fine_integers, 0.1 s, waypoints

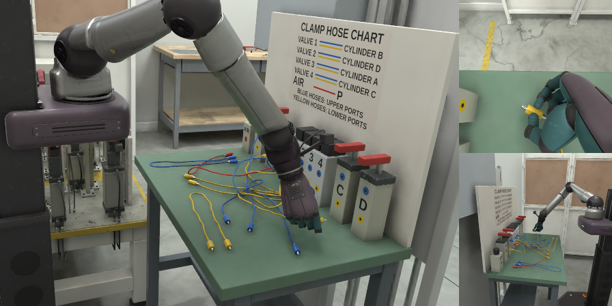R 504 -351 912, 57 13 -81, -37 -84 -40, 2, tips 19 34 107, 18 57 108, 6 45 63, -10 43 56, -22 42 51. Base. Camera -162 -1027 1393, 49 81 -33, 86 -50 7
50355,-35113,91155,-26509,7084,-7895,179,1900,3437,10655,1845,5726,10794,618,4506,6251,-1002,4269,5561,-2173,4171,5052,0,0,0

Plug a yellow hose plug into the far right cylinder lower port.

52211,-36455,91657,-24762,5708,-7520,0,2251,5977,8787,2426,3405,8955,618,4423,6295,-1031,4229,5600,-2117,4131,5077,1,-15,-7
